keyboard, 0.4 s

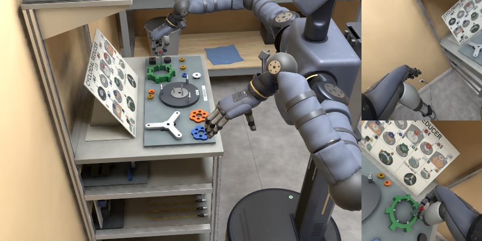R -112 930 1567, -1 100 1, -98 -1 -19, 1, tips 15 36 124, 16 57 125, 6 45 63, -10 42 56, -22 41 51. L 120 717 814, 0 100 0, 100 0 3, 96, tips 15 12 123, 21 -106 124, 4 -106 125, -13 -107 122, -28 -104 102. Base. Camera 1053, -1 65 76, 100 2 0

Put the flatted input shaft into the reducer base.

R> d39 r8 s79 e12 x1
